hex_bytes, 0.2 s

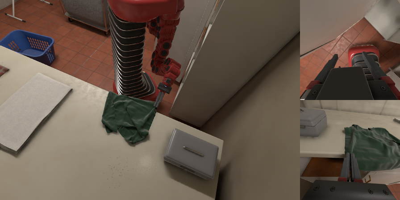R 138 828 481, -39 47 -79, -90 -1 44, 3. L 335 1053 1437, 0 100 0, 38 0 -92, 80. Camera 1750, 10 84 53, 99 -12 0

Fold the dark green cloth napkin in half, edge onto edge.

7FF8007FB80A8027F8A03800800800800800800000
